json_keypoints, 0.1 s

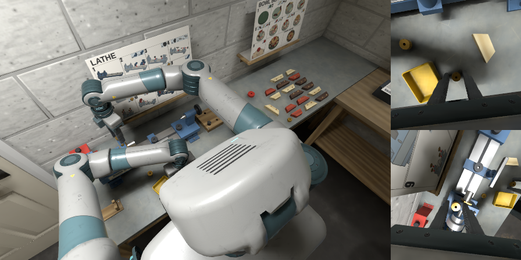R 621 78 199, 0 0 -100, -96 -27 0, 38. L 380 -80 21, 0 0 -100, 0 -100 0, 39. Base. Camera 49 83 926, 47 -34 -82, -57 -82 1
{"right": {"points": [620.8, 78.9, 318.9, 648.9, 86.1, 199.0, 593.3, 70.7, 198.9]}, "left": {"points": [380.0, -79.1, 141.0, 379.7, -109.0, 21.1, 379.8, -50.0, 20.9]}, "base": [0.0, 0.0, 0.000]}

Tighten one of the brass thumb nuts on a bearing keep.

{"right": {"points": [621.0, 79.8, 318.9, 646.7, 86.4, 199.0, 595.9, 72.4, 198.9]}, "left": {"points": [380.0, -79.0, 141.0, 379.7, -108.9, 21.1, 379.8, -49.9, 20.9]}}
